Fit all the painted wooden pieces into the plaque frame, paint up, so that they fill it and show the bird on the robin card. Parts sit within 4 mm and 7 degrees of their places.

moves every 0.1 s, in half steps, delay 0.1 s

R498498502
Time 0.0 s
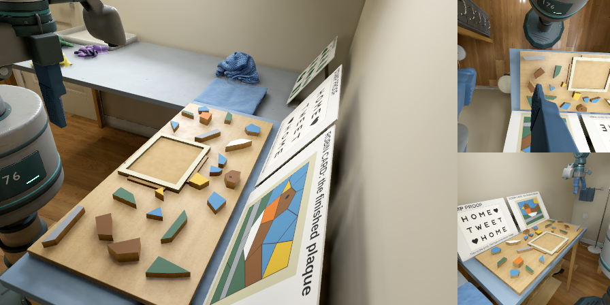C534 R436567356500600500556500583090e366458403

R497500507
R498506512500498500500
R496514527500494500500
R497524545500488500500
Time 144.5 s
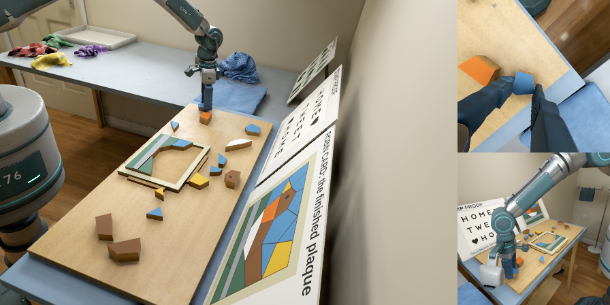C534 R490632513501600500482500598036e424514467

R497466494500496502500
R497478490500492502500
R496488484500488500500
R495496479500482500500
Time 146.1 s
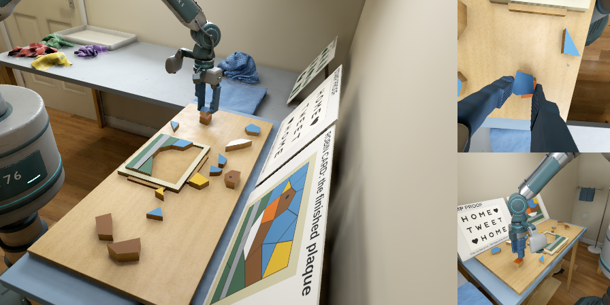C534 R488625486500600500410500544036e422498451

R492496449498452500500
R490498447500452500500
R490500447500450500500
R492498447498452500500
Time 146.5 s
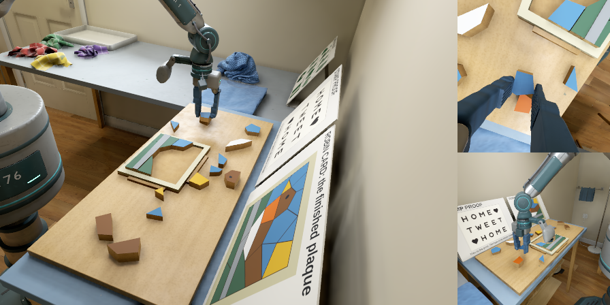C534 R486625475500600500401500510036e422495446

R492498447498452500500
R494496446500452500500
R494496448500452500500
R494496448498452500500
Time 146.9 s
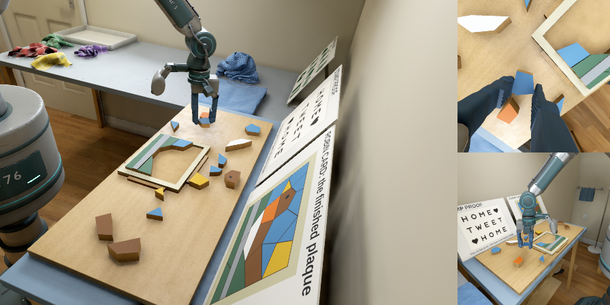C534 R485625463500600500403500474036e422492440

R493498451498450500500
R492498449500450500500
R492498449500452498500
R492498449500452498500
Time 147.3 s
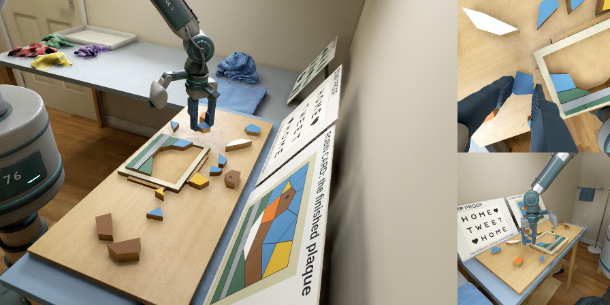C534 R484625453500600500419500442036e422490434

R493496451498454500500
R493498455498456500500
R496498460498460500500
R495498466500464500500
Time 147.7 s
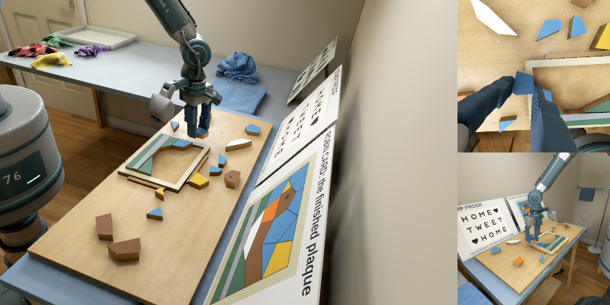C534 R484625443500600500443500418036e422489429

R494496471500470500500
R494498475500476498500
R495500479500482498500
R493508483498488500500
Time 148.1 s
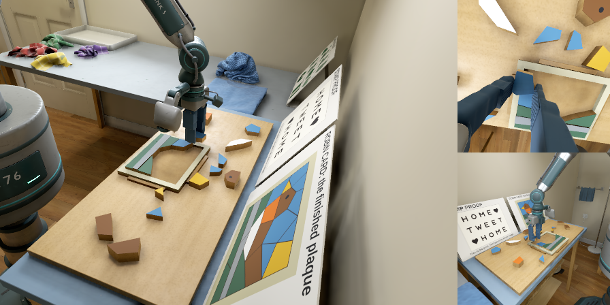C534 R483625438500600500460500409036e422488427

R494514489498494500500
R497516494500496500500
R495514497
R495510497
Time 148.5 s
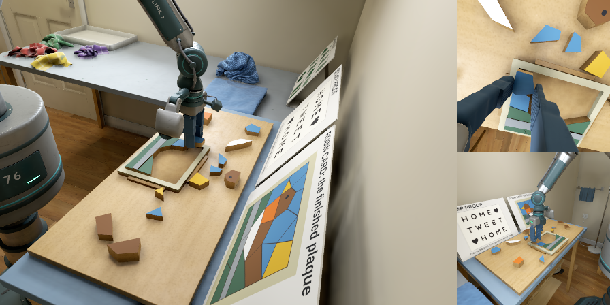C534 R483628435500600500466500406036e423490426

R496504499
hold
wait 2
R496498501
R496500503500498500500
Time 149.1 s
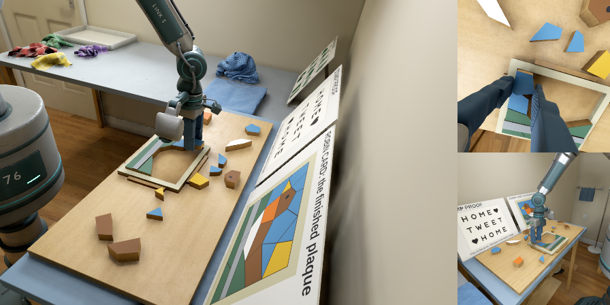C534 R482630435500600500466500406036e424490426

hold
R498502500
R496504501
R496504501
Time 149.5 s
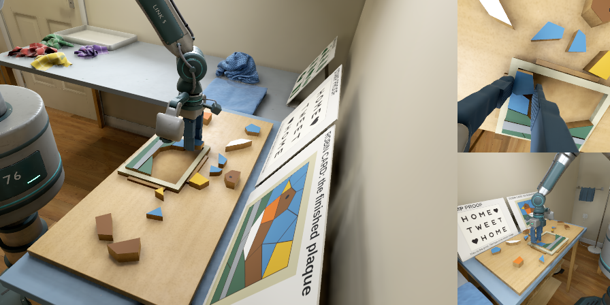C534 R482631435500600500467500406036e424491426

R496502501
R494500501
hold
R496498503
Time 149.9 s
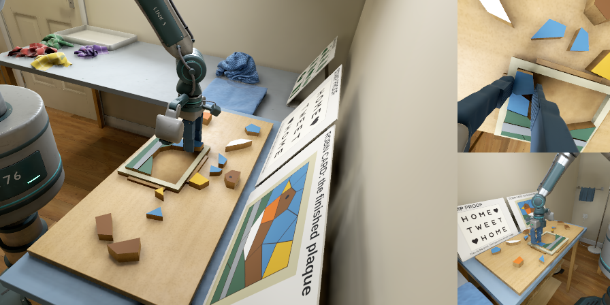C534 R482632436500600500467500406036e424491427

hold
R500498500
R502498498
R500500498
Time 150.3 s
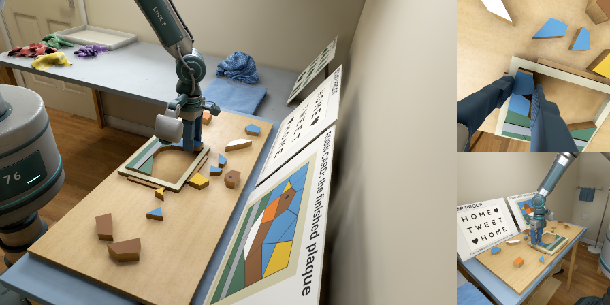C534 R482632436500600500467500406036e425491427

R498500498
R498500498
R498500498
hold
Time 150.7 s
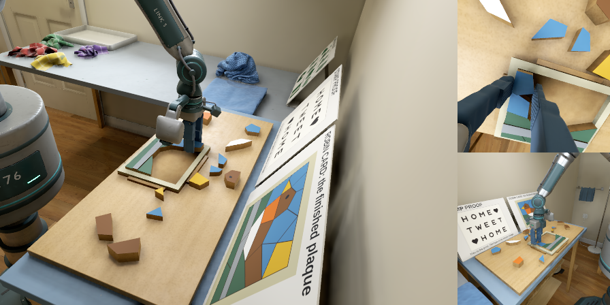C534 R482632436500600500467500406036e425492427

hold
hold
R498498500500500500506
hold
hold
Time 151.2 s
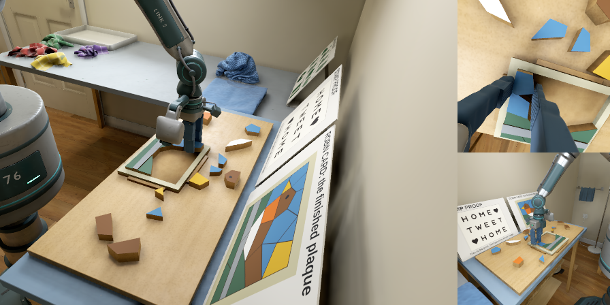C534 R482632436500600500467500406036e425492427

hold
hold
hold
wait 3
R498498500
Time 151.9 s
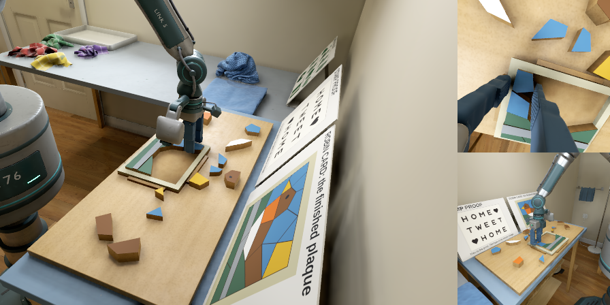C534 R482632436500600500467500406042e425492427

R498500502
R499500504
hold
hold
hold
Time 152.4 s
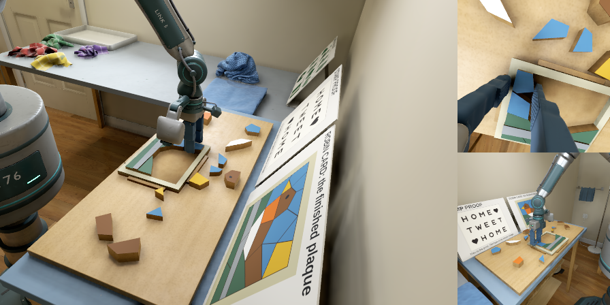C534 R482633436500600500467500406042e425492427

hold
R498498500
hold
R498494498
R498490498
R496482499
R496476501
R496476501
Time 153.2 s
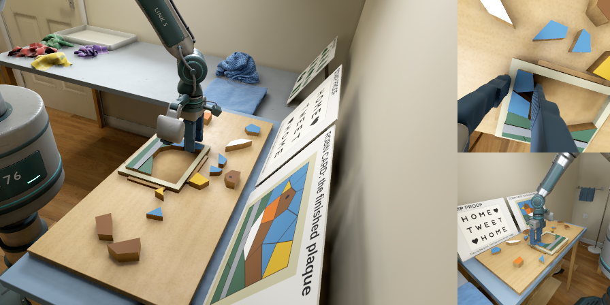C534 R482631436500600500467500406042e424490427

R498480500
R498486500
R498492498
hold
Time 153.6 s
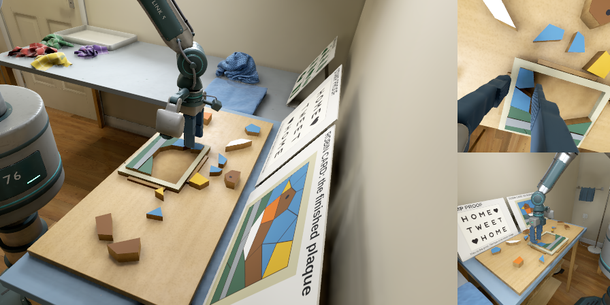C534 R482628436500600500467500406042e423489426

hold
hold
R498478502
R498462502500502500500
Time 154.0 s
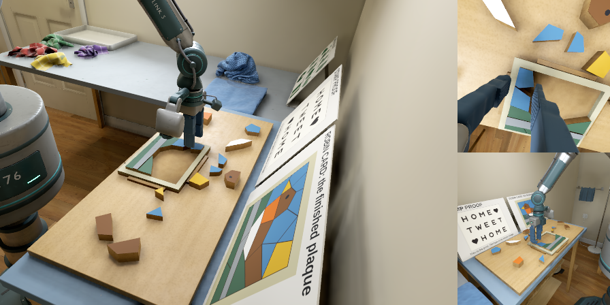C534 R482627436500600500467500406042e422488426

R500466500500506500500
R500488498500512500500
R503498495500520500500
R503498495500528500500
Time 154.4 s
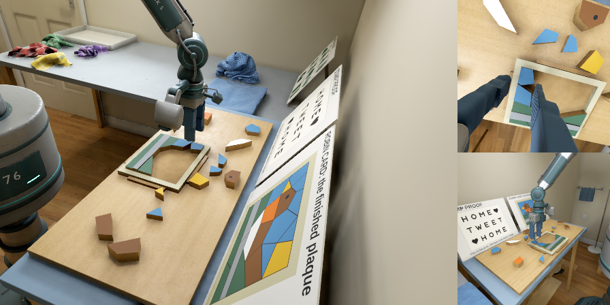C534 R483623436500600500461500408042e421487426

R503496493500538500500
R505496491500546500500
R507496491500556500500
R509498491500564500500
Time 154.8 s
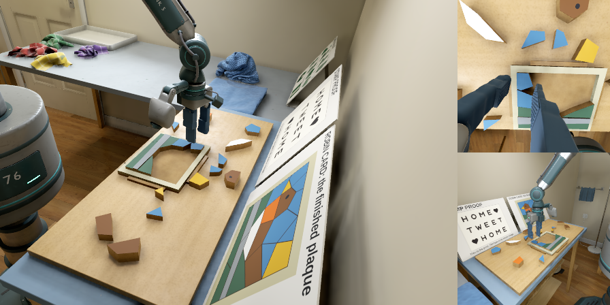C534 R484622435500600500436500424042e421487425

R511498490500572500500
R512498488500576500500
R512496488500580498500
R510496488500584498500
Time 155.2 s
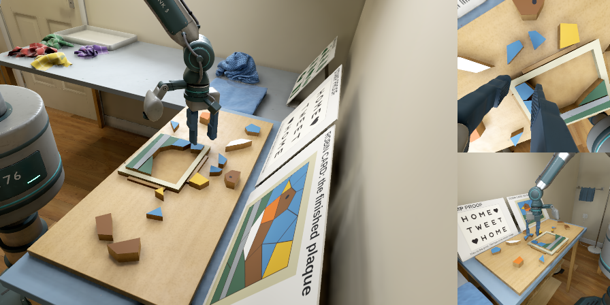C534 R487623433499600500406499467042e423489424

R510496486500586500500
R512496486500586500500
R514496486500584500500
R512498486500584500500
